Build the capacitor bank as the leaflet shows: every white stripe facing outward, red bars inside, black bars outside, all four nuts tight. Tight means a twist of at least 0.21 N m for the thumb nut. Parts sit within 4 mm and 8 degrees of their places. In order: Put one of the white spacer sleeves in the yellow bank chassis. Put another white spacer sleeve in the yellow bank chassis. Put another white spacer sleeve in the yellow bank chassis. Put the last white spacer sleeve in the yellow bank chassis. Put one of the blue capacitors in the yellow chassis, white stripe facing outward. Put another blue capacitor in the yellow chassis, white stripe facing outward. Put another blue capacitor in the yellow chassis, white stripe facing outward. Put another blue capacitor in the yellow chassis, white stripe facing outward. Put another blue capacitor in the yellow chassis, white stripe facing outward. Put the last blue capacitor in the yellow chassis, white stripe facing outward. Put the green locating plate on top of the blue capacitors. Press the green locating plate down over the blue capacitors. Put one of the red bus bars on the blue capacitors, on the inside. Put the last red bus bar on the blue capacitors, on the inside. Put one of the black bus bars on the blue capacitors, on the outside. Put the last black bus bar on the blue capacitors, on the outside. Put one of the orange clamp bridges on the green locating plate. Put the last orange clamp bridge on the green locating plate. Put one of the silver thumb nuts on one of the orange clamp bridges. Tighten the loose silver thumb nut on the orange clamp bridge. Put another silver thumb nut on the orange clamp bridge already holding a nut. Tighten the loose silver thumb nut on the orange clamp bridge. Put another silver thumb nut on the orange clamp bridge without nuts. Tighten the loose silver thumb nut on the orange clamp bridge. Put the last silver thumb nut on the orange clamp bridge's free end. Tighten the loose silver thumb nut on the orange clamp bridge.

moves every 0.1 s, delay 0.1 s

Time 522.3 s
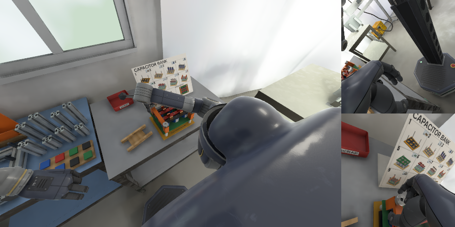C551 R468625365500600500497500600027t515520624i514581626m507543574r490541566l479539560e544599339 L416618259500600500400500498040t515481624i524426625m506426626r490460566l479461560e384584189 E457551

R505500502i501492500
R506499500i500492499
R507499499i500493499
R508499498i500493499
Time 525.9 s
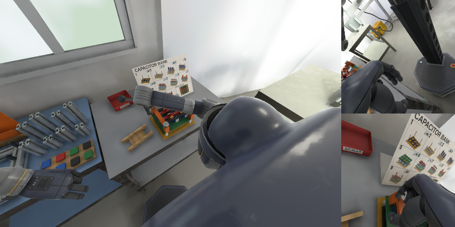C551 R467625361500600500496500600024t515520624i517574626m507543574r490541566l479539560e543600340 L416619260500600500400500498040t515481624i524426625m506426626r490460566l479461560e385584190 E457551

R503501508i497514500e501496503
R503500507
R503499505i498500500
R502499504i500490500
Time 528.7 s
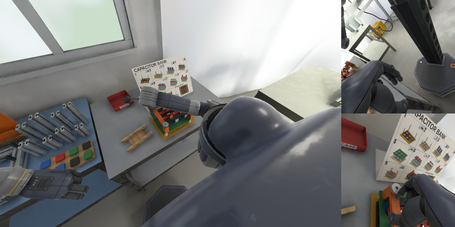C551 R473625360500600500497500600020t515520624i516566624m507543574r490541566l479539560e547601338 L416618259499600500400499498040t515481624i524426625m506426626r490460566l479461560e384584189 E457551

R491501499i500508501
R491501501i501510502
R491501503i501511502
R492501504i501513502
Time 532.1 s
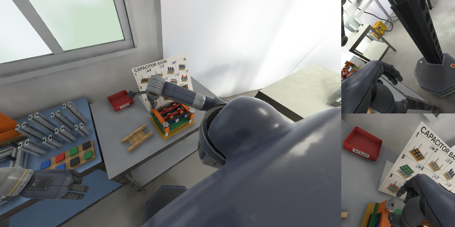C551 R471622369500600500467500594023t515520624i515573626m507543574r490541566l479539560e555596338 L416618259500600500400500498040t515481624i524426625m506426626r490460566l479461560e384584189 E457551

R501499500500500500500t500491502i501511502m499502514
Rt500480501i505522501m498512534
Rt500473499i505523499m499542547
Rt500477497i507521497m499555536
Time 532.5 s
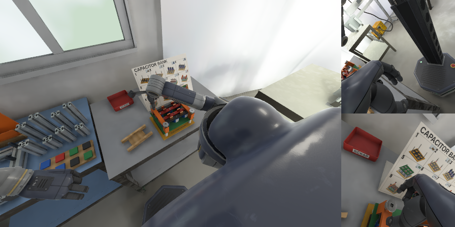C551 R471622369500600500467500594069t515497625i519597626m504567618r490541566l479539560e554596338 L416618259500600500400500498040t515481624i524426625m506426626r490460566l479461560e384584189 E457551

Ri505512497m502549516
Rm502527502
Rm501511500
hold
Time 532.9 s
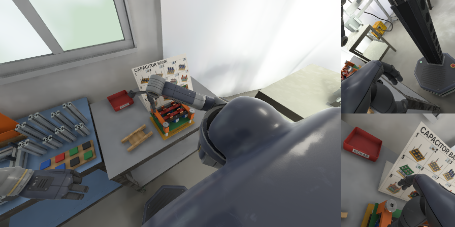C551 R471622369500600500467500594096t515488623i523605624m506605625r490541566l479539560e554596338 L416618259500600500400500498040t515481624i524426625m506426626r490460566l479461560e384584189 E457551

Rt500510501i500491501m500494500
Rt500517501i500483501m500489499
Rt500516501i500485501m500489500
Rt500513500i500487500m500488500
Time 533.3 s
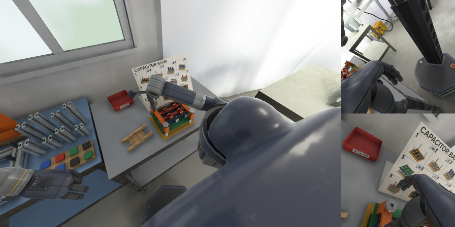C551 R471622369500600500467500594075t515503624i523590625m506596625r490541566l479539560e555596338 L416618259500600500400500498040t515481624i524426625m506426626r490460566l479461560e384584189 E457551

Rt500514500i500487500m500488500
Rt500513500i500488500m500488500
Rt500506500i500495500m500488500
Rt500503500i500495500m500490500
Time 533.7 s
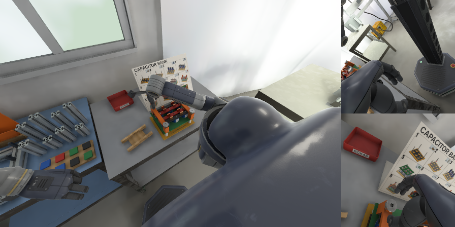C551 R471622369500600500467500594047t515517624i523577625m506581625r490541566l479539560e554596338 L416618259500600500400500498040t515481624i524426625m506426626r490460566l479461560e384584189 E457551

Rt500502500m500495500
Rt500499500i501500500m501500500
Rt501508499i500496500m500496499r500500498l500500499
Rt500502500i500499500m500498500r500499500l500501500
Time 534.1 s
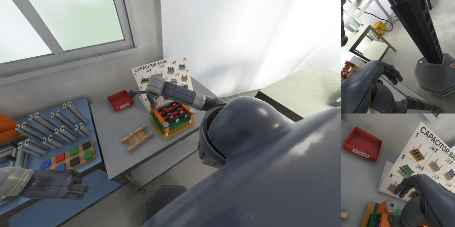C551 R471622369500600500467500594042t515518624i524575625m506576625r490541566l479539559e554596338 L416618259500600500400500498040t515481624i524426625m506426626r490460566l479461560e384584189 E457551

Rt500508499i499495499m500496499r500500499l500500499
Rt500498500i500501500m500501500r500500501l500500501
hold
hold
R500501498
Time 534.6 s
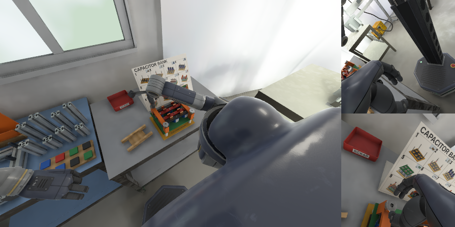C551 R471622369500600500467500594038t515521624i524574625m506574625r490540566l478539560e554596338 L416618259500600500400500498040t515481624i524426625m506426626r490460566l479461560e384584189 E457551

R500505498
R501509499
R501510500
R501508500
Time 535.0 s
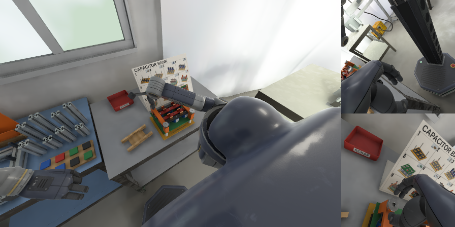C551 R471625369500600500467500594040t515520624i524574625m506575625r490540566l478539560e555598336 L416618259500600500400500498040t515481624i524426625m506426626r490460566l479461560e384584189 E457551

R501505500
hold
R500499499
hold
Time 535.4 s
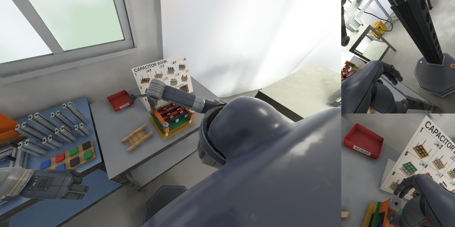C551 R471627369500600500467500594040t515520624i524574625m506575625r490540566l478539560e555599336 L416618259500600500400500498040t515481624i524426625m506426626r490460566l479461560e384584189 E457551

hold
R500499498
R500498497
R500499498
